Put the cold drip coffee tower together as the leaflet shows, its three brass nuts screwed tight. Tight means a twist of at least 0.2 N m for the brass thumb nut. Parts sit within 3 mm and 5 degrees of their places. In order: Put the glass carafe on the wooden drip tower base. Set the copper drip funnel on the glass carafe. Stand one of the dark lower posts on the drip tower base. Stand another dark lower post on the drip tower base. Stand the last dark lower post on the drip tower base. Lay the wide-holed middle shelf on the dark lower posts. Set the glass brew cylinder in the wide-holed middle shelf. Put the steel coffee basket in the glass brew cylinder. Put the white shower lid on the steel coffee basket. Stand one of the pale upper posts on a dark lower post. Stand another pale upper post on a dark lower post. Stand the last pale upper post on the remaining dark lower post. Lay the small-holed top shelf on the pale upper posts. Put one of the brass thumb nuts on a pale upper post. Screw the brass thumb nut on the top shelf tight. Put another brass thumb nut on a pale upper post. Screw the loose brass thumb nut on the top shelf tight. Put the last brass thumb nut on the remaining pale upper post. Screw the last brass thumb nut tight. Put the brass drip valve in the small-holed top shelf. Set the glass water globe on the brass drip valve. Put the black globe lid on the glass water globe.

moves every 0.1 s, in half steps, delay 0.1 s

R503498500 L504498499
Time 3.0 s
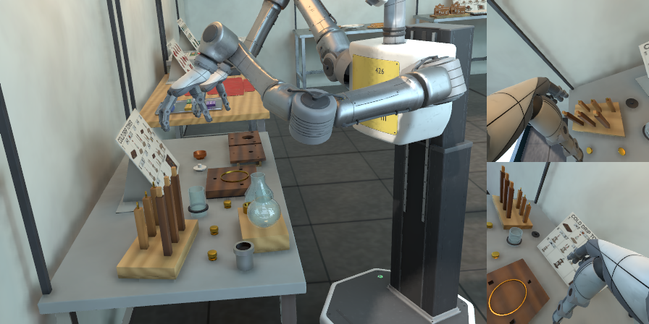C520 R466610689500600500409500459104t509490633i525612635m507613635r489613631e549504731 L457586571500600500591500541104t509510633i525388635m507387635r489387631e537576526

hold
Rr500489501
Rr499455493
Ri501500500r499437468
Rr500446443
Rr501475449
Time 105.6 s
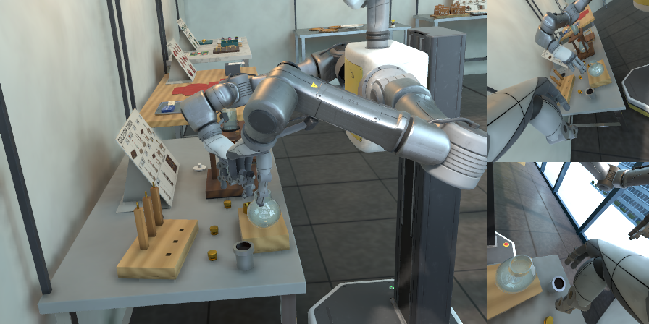C520 R487630547501600501569500428072t511507634i526595636m507595635r489544571e491585649 L500601477500600500547500412020t514475634i516423635m507453580r489456571e591576453

R513580435497492503500e531520419
R510576458497496503500e520496440
R503564480497498503500e512492464
R499548496e508498479
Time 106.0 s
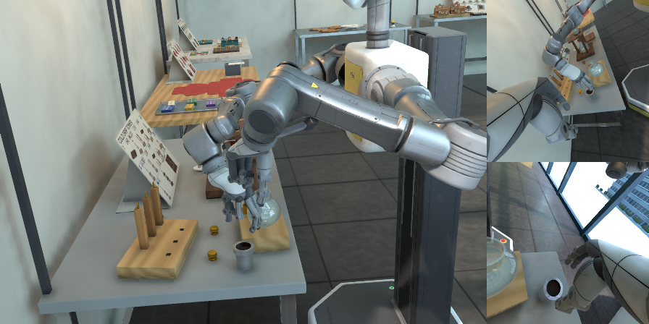C520 R490647534501600501573500431072t511507634i526595636m507595635r489544571e497588631 L500601477500600500547500412020t514475634i516423635m507453580r489456571e591576453

R498526504e503502489
R500508503
hold
hold
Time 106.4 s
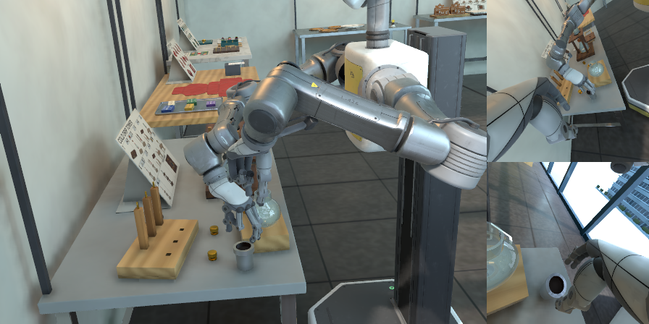C520 R489653534500600500573500431072t511507634i526595636m507595635r489544571e497588630 L500601477500600500547500412020t514475634i516423635m507453580r489456571e591576453

R501516504e503500492
R501534504500502500500e506500489
R501536504e506496483
R503532503e508496482
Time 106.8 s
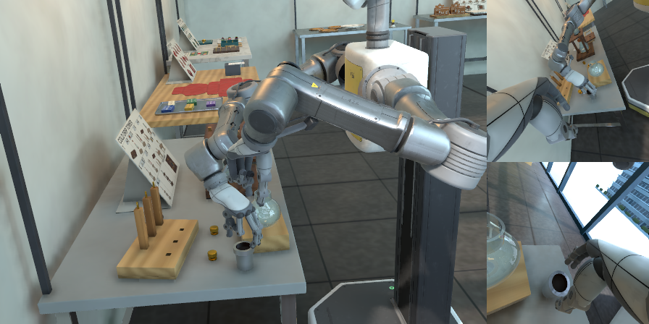C520 R489658534500600500572500431072t511507634i526595636m507595635r489544571e498588629 L500601477500600500547500412020t514475634i516423635m507453580r489456571e591577453

R503524503e507504485
R503516503
R503508503
hold
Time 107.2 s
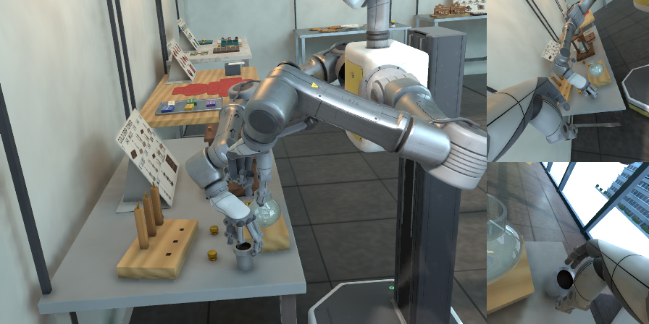C520 R489663534500600500572500431072t511507634i526595636m507595635r489544571e498588627 L500601477500600500547500412020t514475634i516423635m507453580r489456571e591576453

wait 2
R501500501t500503500i500497500m500496500
R501502501t501504500i500495500m500495500
Rt501504500m500495500
Rt501504500i500495500m500495500
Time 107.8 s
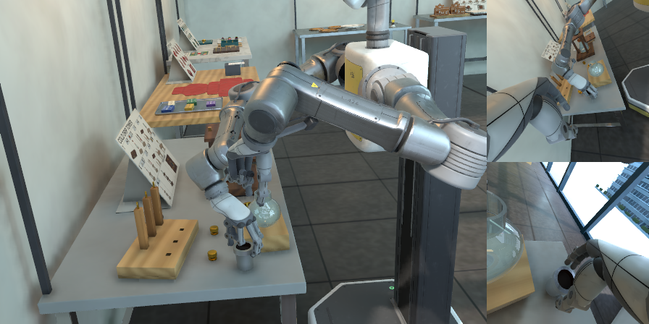C520 R489663534500600500572500431067t512509634i526592636m507592635r489544571e499589627 L500601477500600500547500412020t514475634i516423635m507453580r489456571e591576453

R503498503t501504500i500495500m500495500
Rt501504500i500495500m500495500
Rt501504500i500495500m500495500
Rt501504500i500495500m500495500
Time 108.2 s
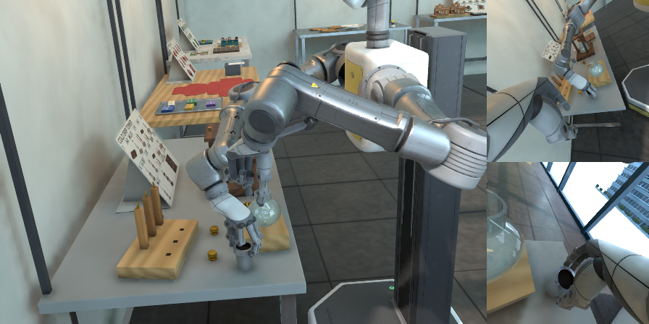C520 R489664534500600500572500431056t513514634i526586636m507586635r489544571e499589627 L500601477500600500547500412020t514475634i516423635m507453580r489456571e591576453

Rt501504500i500495500m500495500
Rt500499500i500498500m500500499
Rt501510499i499496499m500496499r500500499
Rt502522496i499491498m500491497r500500497
R503492503t503531493i498486497m500486496
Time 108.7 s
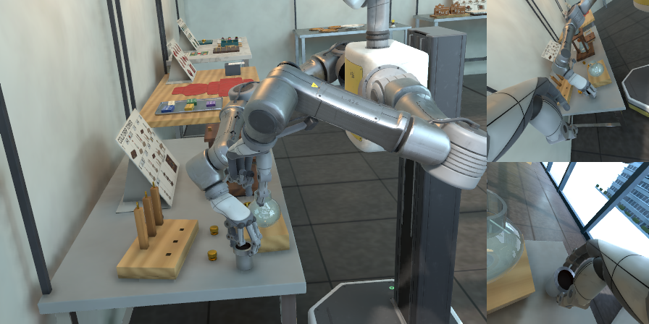C520 R489664534500600500572500431049t513516634i526582635m507582635r489544571e499589627 L500601477500600500547500412020t514475634i516423635m507453580r489456571e591576453

R503484503t502528494r500500497
R501468501t502529493i498484497m500485496r500500497
R501456501t502529493r500500497
R503452503t502529493r500500497
